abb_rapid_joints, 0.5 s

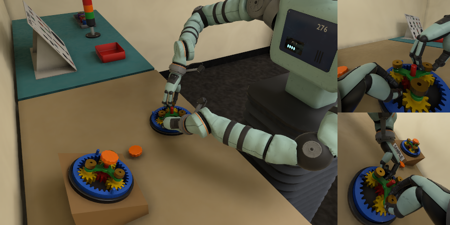R joints 21 70 -39 124 64 -58 42, 393 -246 51, 0 0 -100, 86 52 0, 14, tips 14 27 103, 18 53 104, 3 55 104. L joints 49 10 -60 73 67 -38 53, 431 -171 17, -33 -61 -72, -88 48 0, 0, tips 13 -31 104, 13 -51 105, 5 -37 62. Torso joints 331. Base. Camera 765 490 620, -35 -72 -60, -90 44 0
T_ROB_R: MoveAbsJ [21.4,70.1,-38.9,123.9,63.8,-58.4,41.9], vmax, fine, tool0;
T_ROB_R: g_MoveTo 14.4;
T_ROB_R: Set_thumb [13.8,27.0,103.0];
T_ROB_R: Set_index [18.1,53.2,104.5];
T_ROB_R: Set_middle [3.0,54.9,104.0];
T_ROB_L: MoveAbsJ [48.7,10.3,-60.4,73.1,66.7,-38.1,52.7], vmax, fine, tool0;
T_ROB_L: g_MoveTo 0.5;
T_ROB_L: Set_thumb [13.4,-30.6,104.3];
T_ROB_L: Set_index [13.2,-50.7,105.4];
T_ROB_L: Set_middle [5.3,-36.7,62.4];
Set_torso [331.2];
Set_base [0.0,0.0,0.0];

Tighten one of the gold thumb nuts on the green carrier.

T_ROB_R: MoveAbsJ [19.5,58.2,-36.8,129.3,51.2,-94.1,91.6], vmax, fine, tool0;
T_ROB_R: g_MoveTo 0.0;
T_ROB_R: Set_thumb [14.3,41.9,98.2];
T_ROB_R: Set_index [17.1,42.9,101.1];
T_ROB_R: Set_middle [4.0,47.8,101.5];
T_ROB_L: MoveAbsJ [48.6,9.6,-60.9,71.4,66.6,-37.5,51.6], vmax, fine, tool0;
T_ROB_L: g_MoveTo 17.4;
T_ROB_L: Set_thumb [2.5,-17.9,105.3];
T_ROB_L: Set_index [11.2,-58.9,107.4];
T_ROB_L: Set_middle [6.1,-36.7,62.9];
Set_base [-0.1,0.1,0.0];
